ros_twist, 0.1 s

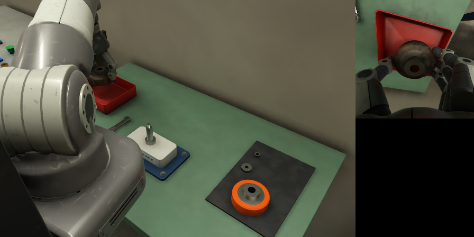R 627 453 103, 0 0 -100, 1 100 0, 93, tips 0 -59 176, 30 48 178, 0 57 178, -30 48 178. Base. Camera -142 -325 727, 67 38 -63, 48 -88 -2

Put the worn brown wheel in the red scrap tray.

twist: {linear: {x: -0.027, y: -0.034, z: -0.095}, angular: {x: -0.01, y: 0.00, z: 0.15}}
gripper: {position: 0.079}
thumb: {thumb_x: 0.000, thumb_y: 0.000, thumb_z: 0.000}
index: {index_x: 0.000, index_y: 0.000, index_z: 0.000}
middle: {middle_x: 0.000, middle_y: 0.000, middle_z: 0.000}
ring: {ring_x: 0.000, ring_y: 0.000, ring_z: 0.000}
cmd_vel: {linear: {x: 0.000, y: 0.000}, angular: {z: 0.00}}
